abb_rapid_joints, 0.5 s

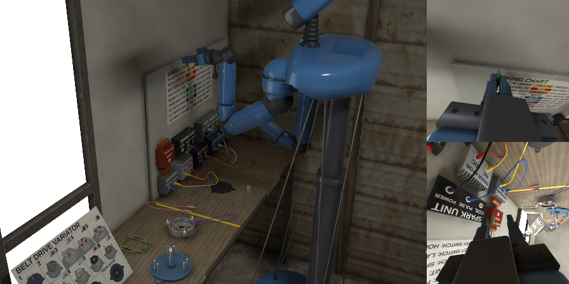R joints 0 -5 124 37 -78 112, 507 -82 260, 56 59 -58, -83 42 -37, 40. L joints -28 49 133 -23 -104 -1, 582 41 690, 97 -9 -22, -9 -100 0, 10. Torso joints 788. Base. Camera -463 1941 1256, 39 -82 -41, -90 -43 1
T_ROB_R: MoveAbsJ [-0.3,-4.7,123.8,37.2,-77.8,112.4], vmax, fine, tool0;
T_ROB_R: g_MoveTo 39.8;
T_ROB_L: MoveAbsJ [-28.5,48.8,132.9,-23.3,-104.1,-0.9], vmax, fine, tool0;
T_ROB_L: g_MoveTo 10.5;
Set_torso [787.7];
Set_base [0.0,0.0,0.0];

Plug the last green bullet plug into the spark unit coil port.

T_ROB_R: MoveAbsJ [0.6,-5.1,120.9,43.2,-75.0,126.5], vmax, fine, tool0;
T_ROB_L: MoveAbsJ [-34.9,51.1,127.3,-33.2,-103.2,0.8], vmax, fine, tool0;
T_ROB_L: g_MoveTo 0.0;
